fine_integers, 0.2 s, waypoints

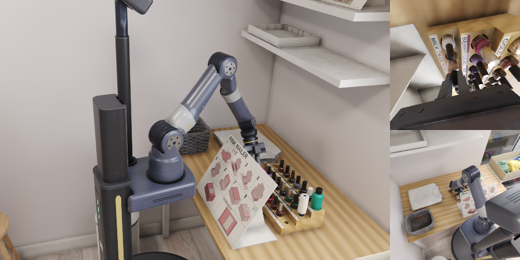R 485 -58 106, 0 -53 -85, 100 0 0, 15. Base. Camera -482 -1271 1034, 42 80 -44, 89 -45 4
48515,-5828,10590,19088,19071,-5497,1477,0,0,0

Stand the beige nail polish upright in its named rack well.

48518,-5734,10214,19099,19069,-5489,1013,33,-23,-1
